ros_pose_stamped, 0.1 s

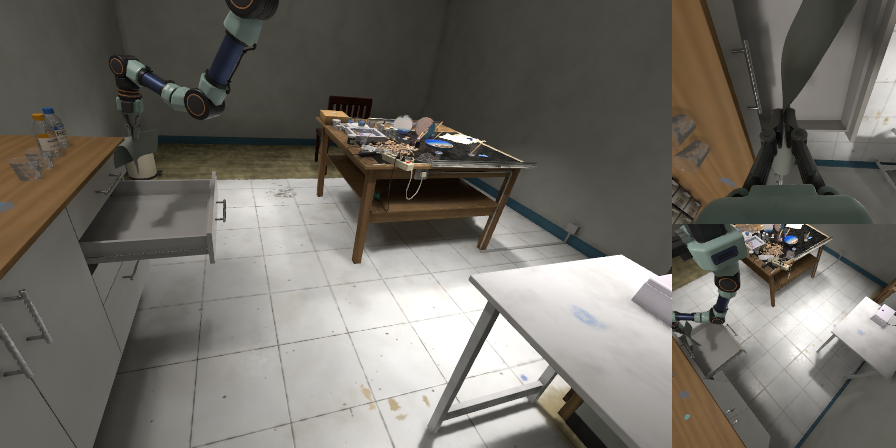R 434 -250 988, 10 0 -100, -100 0 -10, 2. Base. Camera 35 1060 1368, -27 -82 -51, -96 25 11
pose: {position: {x: 0.4336, y: -0.2500, z: 0.9875}, orientation: {x: -0.707, y: 0.705, z: -0.036, w: 0.034}}
gripper: {position: 0.0024}
base: {forward: 0.0000, left: 0.0000, turn_left: 0.000}

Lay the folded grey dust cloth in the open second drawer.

pose: {position: {x: 0.4336, y: -0.2500, z: 0.9855}, orientation: {x: -0.707, y: 0.705, z: -0.036, w: 0.034}}
gripper: {position: 0.0057}
base: {forward: -0.0001, left: 0.0000, turn_left: 0.000}
